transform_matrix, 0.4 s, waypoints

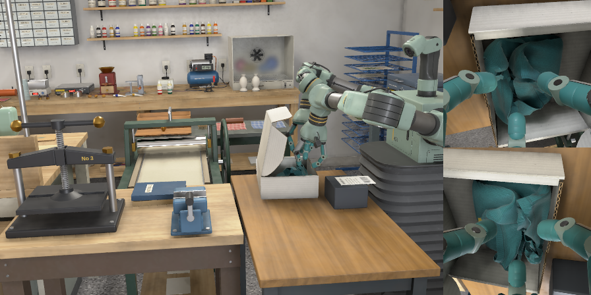R 458 -70 124, 21 21 -95, -82 56 -5, 43, tips 0 -29 147, 25 15 147, -25 15 146. L 469 64 120, 16 -25 -96, 91 40 4, 43, tips 0 30 147, 25 -15 146, -26 -15 146. Base. Camera 870 1631 622, -7 -96 -27, -100 8 -3
right matrix: -0.528 -0.824 0.206 0.458 -0.798 0.564 0.214 -0.070 -0.292 -0.052 -0.955 0.124; gripper: 0.043; thumb: 0.000 -0.029 0.147; index: 0.025 0.015 0.147; middle: -0.025 0.015 0.146
left matrix: -0.376 0.913 0.156 0.469 0.880 0.405 -0.249 0.064 -0.290 0.044 -0.956 0.120; gripper: 0.043; thumb: 0.000 0.030 0.147; index: 0.025 -0.015 0.146; middle: -0.026 -0.015 0.146
base: 0.000 0.000 0.000

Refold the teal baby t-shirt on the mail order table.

right matrix: -0.573 -0.790 0.219 0.436 -0.770 0.610 0.186 -0.081 -0.280 -0.062 -0.958 0.162; index: 0.026 0.015 0.147; middle: -0.026 0.015 0.146
left matrix: -0.424 0.889 0.175 0.450 0.864 0.455 -0.218 0.079 -0.273 0.059 -0.960 0.158; thumb: 0.000 0.029 0.147; index: 0.026 -0.015 0.146; middle: -0.025 -0.015 0.146
